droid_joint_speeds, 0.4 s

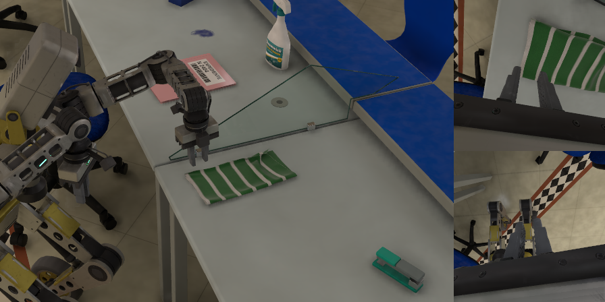R joints 140 40 -96 99 -46 109 -124, 331 -161 251, 0 1 -100, 16 -99 -1, 15. L joints 114 42 -93 92 105 -104 12, 462 212 123, 4 5 -100, 62 78 6, 28. Torso joints 152. Camera 1048 -1122 1346, -27 72 -63, 92 38 4

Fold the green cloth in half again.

[0.00, 0.00, 0.00, 0.00, 0.00, 0.00, 0.00, 0.86, 0.05, 0.03, -0.12, -0.21, -0.07, -0.01, 0.37, 0.74, -0.001]
